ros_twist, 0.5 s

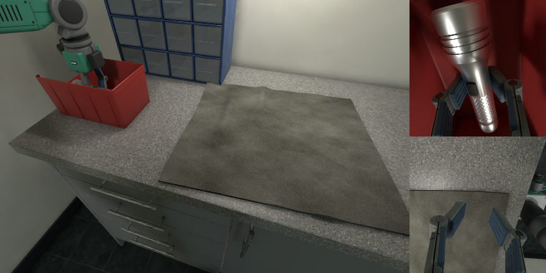R 419 -332 301, 0 0 -100, -98 17 0, 34. L 549 451 211, 0 0 -100, 100 -4 0, 24. Base. Head 14 44. Camera 123 21 538, 69 17 -70, 24 -97 0

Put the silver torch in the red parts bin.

right_twist: {linear: {x: 0.000, y: 0.000, z: 0.000}, angular: {x: 0.00, y: 0.00, z: 0.00}}
right_gripper: {position: 0.034}
left_twist: {linear: {x: 0.000, y: 0.000, z: -0.062}, angular: {x: 0.00, y: 0.01, z: 0.00}}
left_gripper: {position: 0.050}
cmd_vel: {linear: {x: 0.000, y: 0.000}, angular: {z: 0.000}}
head: {pan: 0.00, tilt: 0.00}
